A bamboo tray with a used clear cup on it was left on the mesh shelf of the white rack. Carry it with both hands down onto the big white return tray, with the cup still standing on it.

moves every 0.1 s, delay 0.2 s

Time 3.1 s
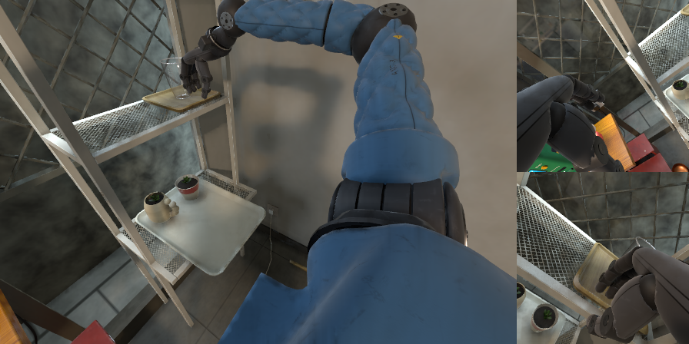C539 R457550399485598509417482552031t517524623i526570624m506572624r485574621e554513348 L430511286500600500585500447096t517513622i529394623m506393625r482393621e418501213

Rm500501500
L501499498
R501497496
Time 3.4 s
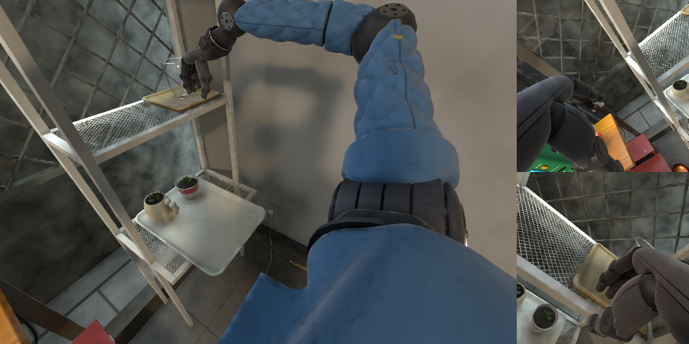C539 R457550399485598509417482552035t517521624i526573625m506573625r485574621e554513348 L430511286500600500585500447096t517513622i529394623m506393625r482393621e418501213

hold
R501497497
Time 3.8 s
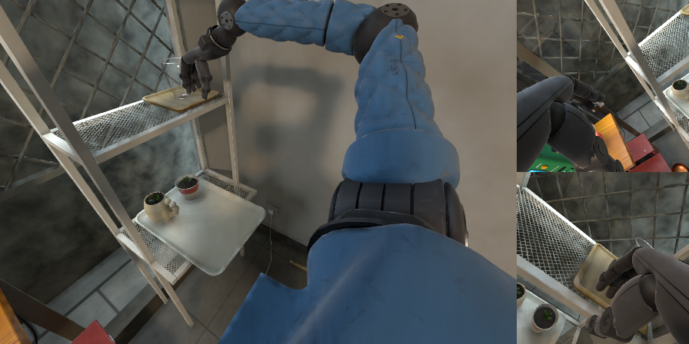C539 R457549398485598509417482552036t517521624i526573625m506573625r485574621e555513348 L430511286500600500585500447096t517513622i529394623m506393625r482393621e418501213

R495501503
R488505507
R481510511
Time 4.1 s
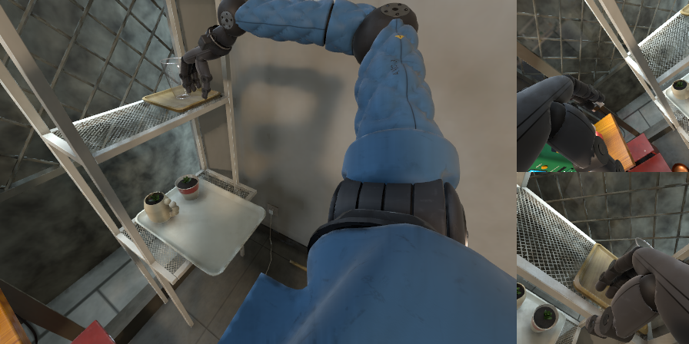C539 R456550399485598509417482552036t517521624i526573625m506573625r485574621e553512348 L430511286500600500585500447096t517513622i529394623m506393625r482393621e418501213

R479513513
R483513511500500500500
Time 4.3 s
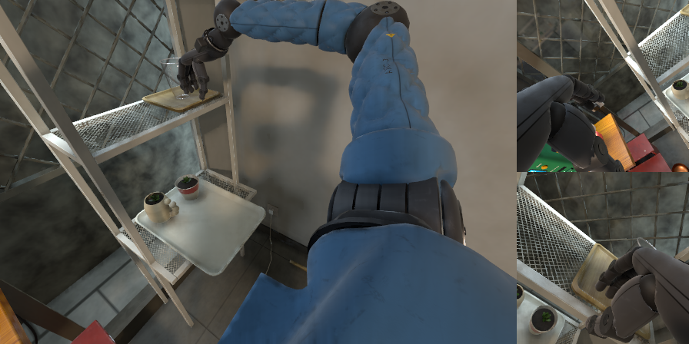C539 R453551401485598509417482552036t517521624i526573625m506573625r485574621e551512348 L430511286500600500585500447096t517513622i529394623m506393625r482393621e418501213

R490511506
R496505501
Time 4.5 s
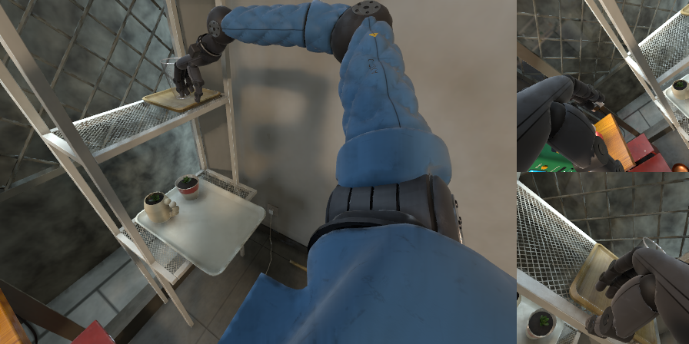C539 R448556405486599509416483552036t517521624i526573625m506573625r485574621e543512350 L430511286500600500585500447096t517513622i529394623m506393625r482393621e418501213

hold
hold
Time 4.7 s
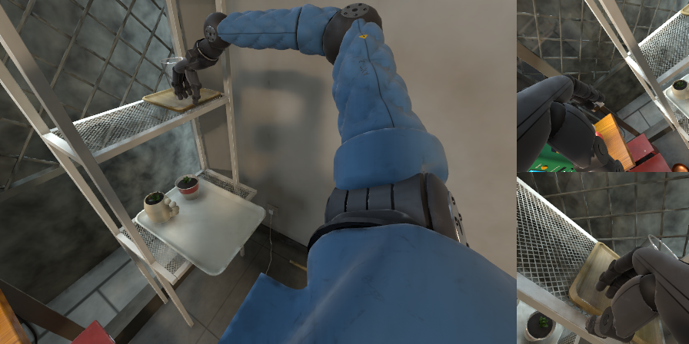C539 R447557406486599509416483552036t517521624i526573625m506573625r485574621e542513350 L430511286500600500585500447096t517513622i529394623m506393625r482393621e418501213

hold
R500499498
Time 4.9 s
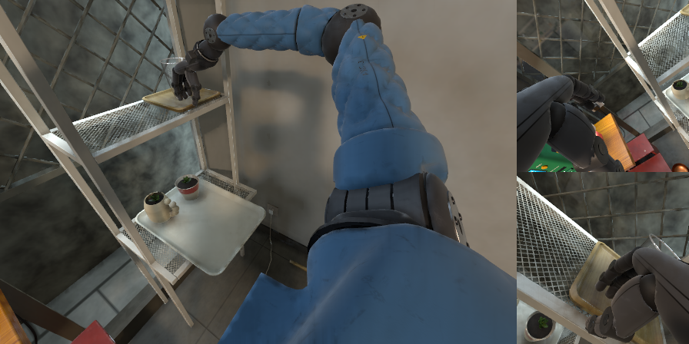C539 R447557406485598509416483552036t517521624i526573625m506573625r485574621e542513350 L430511286500600500585500447096t517513622i529394623m506393625r482393621e418501213

R500501498
R500503498
R500504498
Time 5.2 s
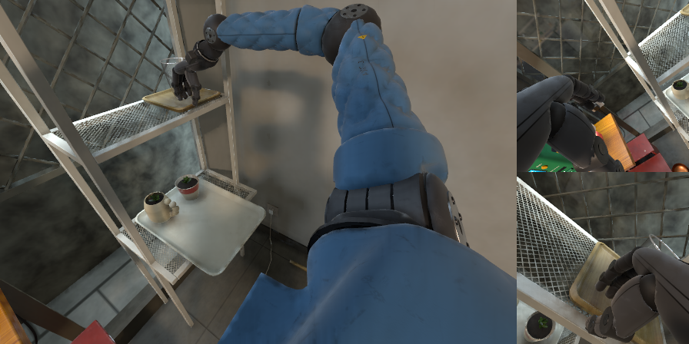C539 R447558406485598509416483552036t517521624i526573625m506573625r485574621e542513350 L430511286500600500585500447096t517513622i529394623m506393625r482393621e418501213

R501504498
R501504498
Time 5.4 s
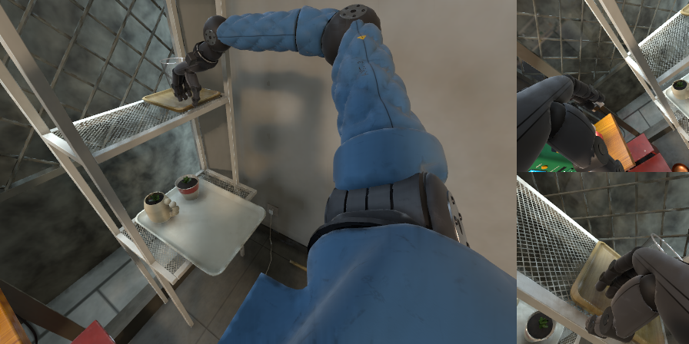C539 R446559406485598509416483552036t517521624i526573625m506573625r485574621e542513350 L430511286500600500585500447096t517513622i529394623m506393625r482393621e418501213

R501504499
R501504498
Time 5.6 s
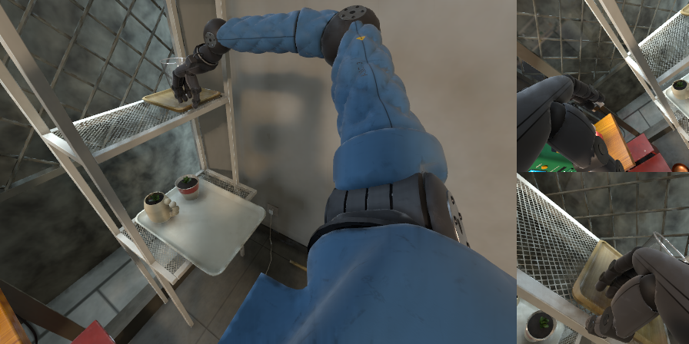C539 R447560406485598509416483552036t517521624i526573625m506573625r485574621e542513351 L430511286500600500585500447096t517513622i529394623m506393625r482393621e418501213

R501503498
R500503498
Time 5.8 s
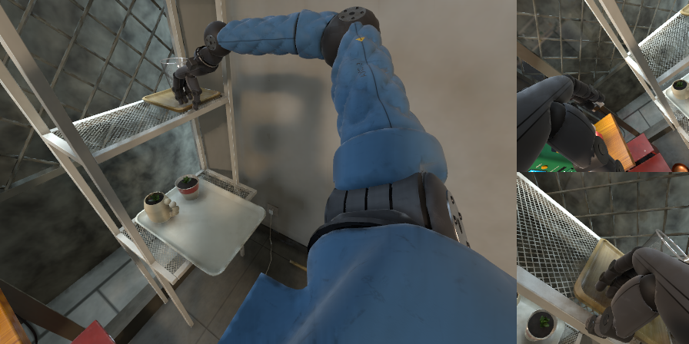C539 R447561406485598509416483552036t517521624i526573625m506573625r485574621e542514351 L430511286500600500585500447096t517513622i529394623m506393625r482393621e418501213

R500504498
R501498498
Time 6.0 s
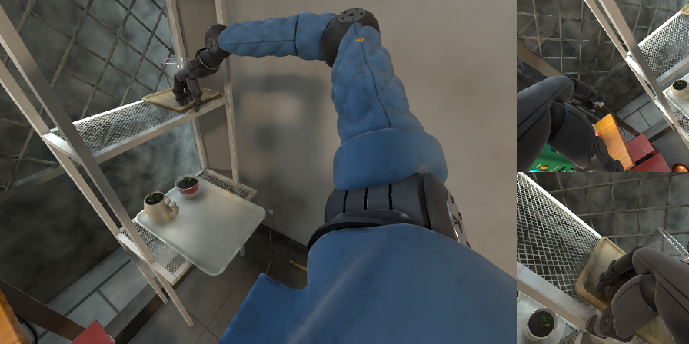C539 R447562406485598509416483552036t517521624i526573625m506573625r485574621e542514351 L430511286500600500585500447096t517513622i529394623m506393625r482393621e418501213

hold
hold
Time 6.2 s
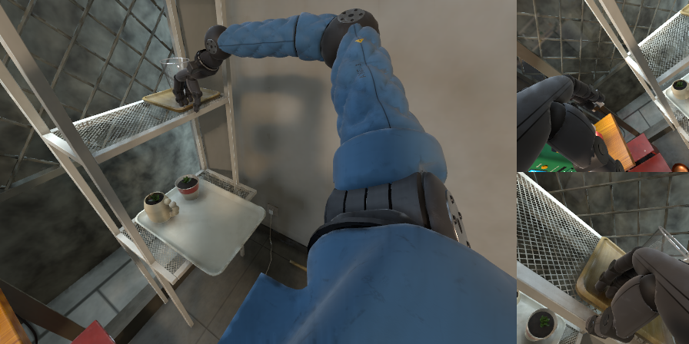C539 R446562406485598509417482552036t517520624i526573625m506573625r485574621e542514351 L430511286500600500585500447096t517513622i529394623m506393625r482393621e418501213

Rt500500499
hold
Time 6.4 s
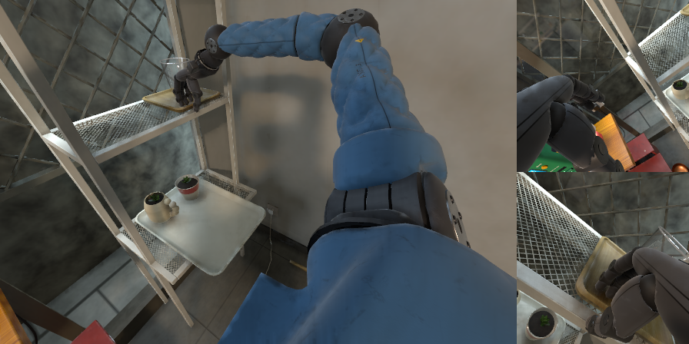C539 R447562406485599509416483552036t517520624i526573625m506573625r485574621e542514351 L430511286500600500585500447096t517513622i529394623m506393625r482393621e418501213

Rt499500499
Ri500498500m500499500r500499500
R500498498t500504501i499494500m500495500r500495500
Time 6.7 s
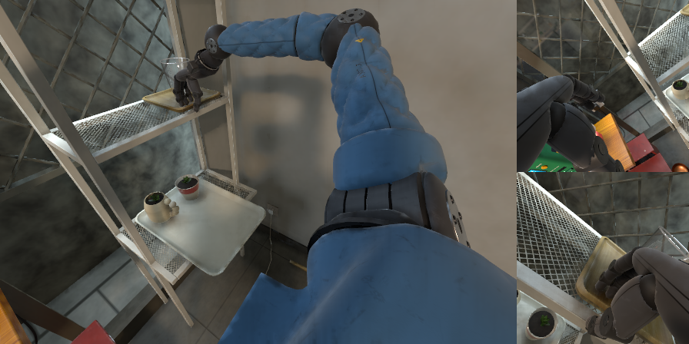C539 R447562406485598509416483552036t516520623i526573625m506573625r485574621e542514351 L430511286500600500585500447096t517513622i529394623m506393625r482393621e418501213

Rr500495500
Ri499493499m500495500r500495500
Rt500499500i499493500m500495500r500495500
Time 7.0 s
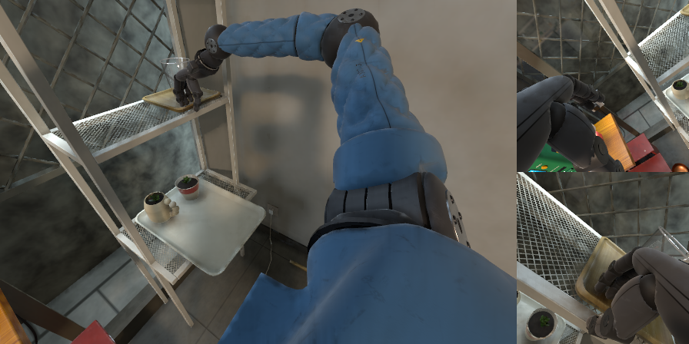C539 R446562406485598509417483552032t517522624i526570625m506570625r485571621e542514351 L430511286500600500585500447096t517513622i529394623m506393625r482393621e418501213

Ri499494500m500495500r500495500
Ri499494500m500495500r500495500
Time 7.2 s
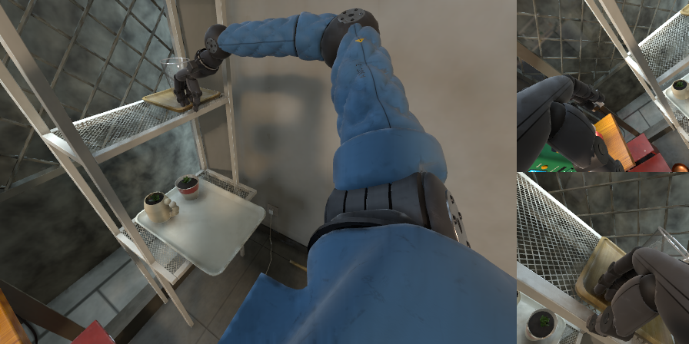C539 R446562406485598509417483552027t517522624i525565625m506567625r486567621e542514351 L430511286500600500585500447096t517513622i529394623m506393625r482393621e418501213

Ri499492499m500495500r500494500
Ri499492499m500495500r500494500
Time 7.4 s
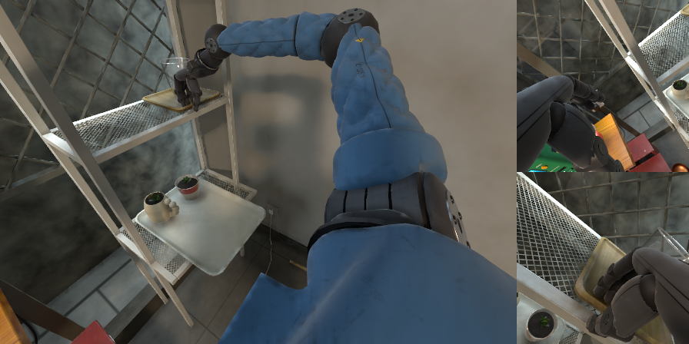C539 R446562406485598509417482552025t516521624i525563625m506563625r486564621e542514351 L430511286500600500585500447096t517513622i529394623m506393625r482393621e418501213

Ri499492499m500495500r501494500
Ri499493500m500495500r501494500
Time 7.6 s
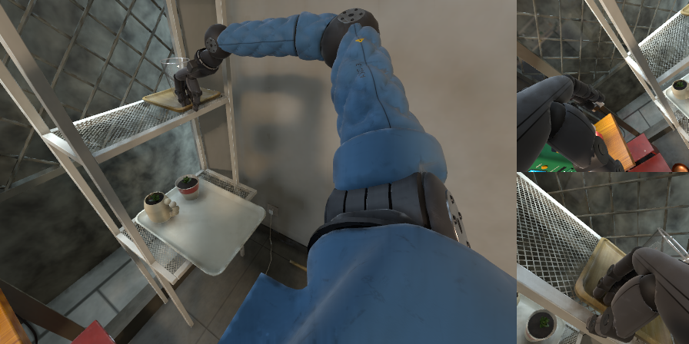C539 R446562406485598509417482552022t516521624i525559625m506560625r486560621e542514351 L430511286500600500585500447096t517513622i529394623m506393625r482393621e418501213

Rm500495500r501494500
Ri500499499m500497500r500499499
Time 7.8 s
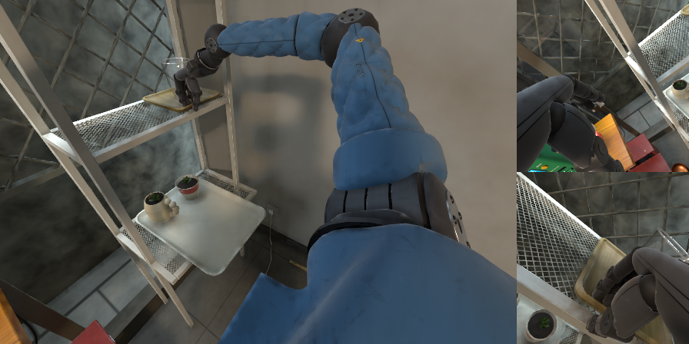C539 R446562406485598509417482552019t516521624i524557626m506558625r487557622e542514351 L430511286500600500585500447096t517513622i529394623m506393625r482393621e418501213

Rt501508499i500496498m500499499r500498499
Rt501512498i500494497m500499499r500498499
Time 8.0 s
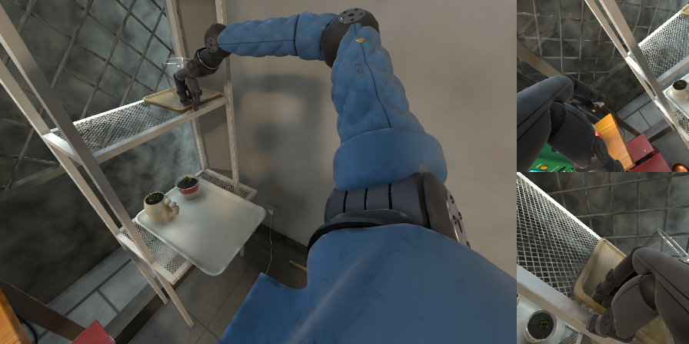C539 R446561406485598509417482552017t516521624i524555626m506555625r487555621e542514351 L430511286500600500585500447096t517513622i529394623m506393625r482393621e418501213

Rt501516497i499491497m500498498r500498499
Rm500498499
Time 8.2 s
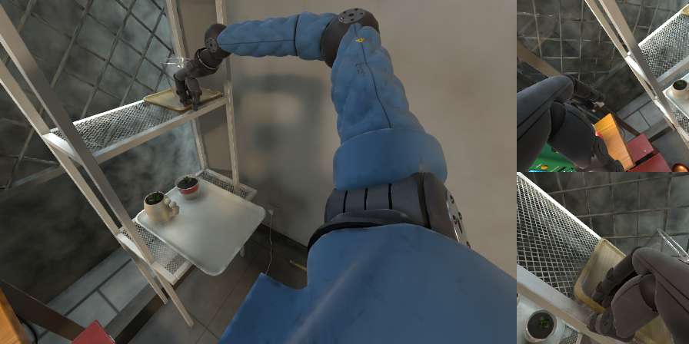C539 R446562406485598509417482552010t517528623i524553625m506555624r487554621e542514351 L430511286500600500585500447096t517513622i529394623m506393625r482393621e418501213

Rt501510497i499491497m500497499
Ri499490497
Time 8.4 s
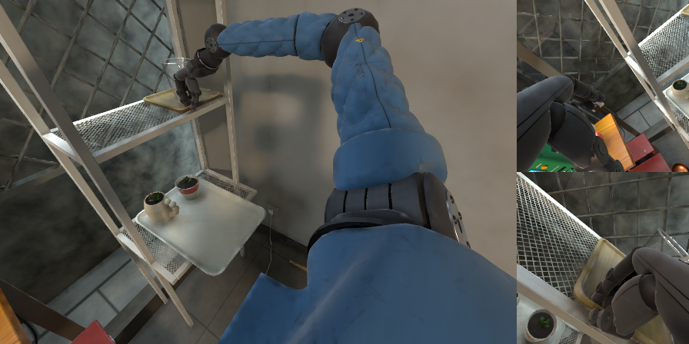C539 R446562406485598509417482552006t517531623i524553625m506554623r487553620e542514351 L430511286500600500585500447096t517513622i529394623m506393625r482393621e418501213

R501501496500499499500t501510498m500497500
R500501492
R498501487500499499500
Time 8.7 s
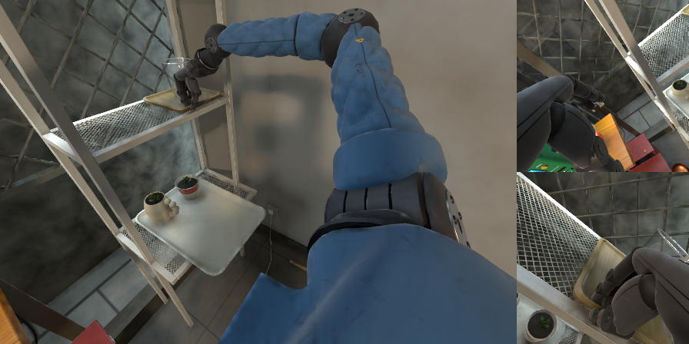C539 R446561406485598509417482552005t517531623i524552625m506553624r487553620e542514351 L430511286500600500585500447096t517513622i529394623m506393625r482393621e418501213

R496501483500498500500
R495501479500498500500
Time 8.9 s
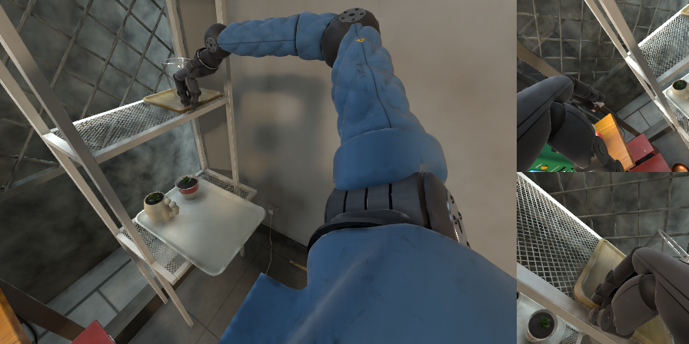C539 R446561404485598509416482551005t517530623i524552625m506553624r487553620e542513350 L430511286500600500585500447096t517513622i529394623m506393625r482393621e418501213

R494501475500498499500t501511497m500498499
R492501470500497499500
